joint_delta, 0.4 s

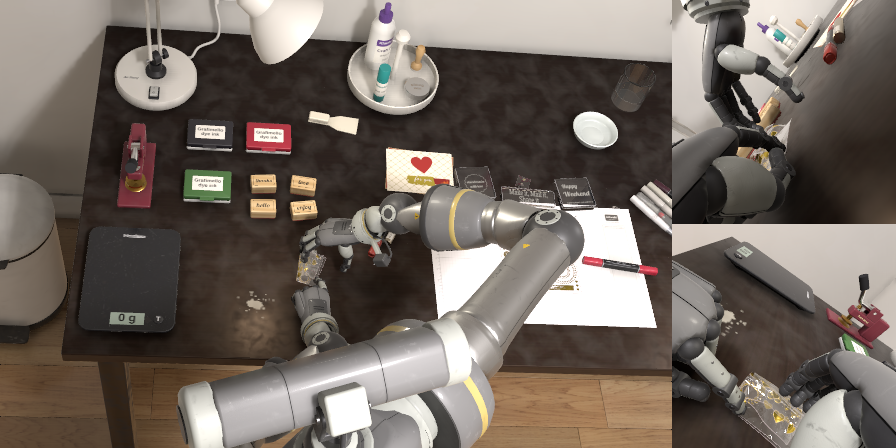R joints 34 90 -44 102 -55 24 130, 528 -411 788, 1 13 -99, 85 52 8, 61, tips 13 2 104, 18 76 105, 3 76 105, -10 77 102, -23 75 91. L joints 59 -17 -88 75 -19 -60 55, 491 -335 750, 40 -13 -91, -63 68 -38, 0, tips 27 -65 80, 24 -93 102, 5 -33 54, -8 -32 50, -18 -32 46. Torso joints 169. Camera -20 426 2360, 31 -48 -82, -72 -68 12

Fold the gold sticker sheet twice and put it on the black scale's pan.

R536452514487326570658501t500500500i500500500m501501500r500500500l499503499 L501499500498502500499500t500500500i500504501m499500500r500500500l500501501
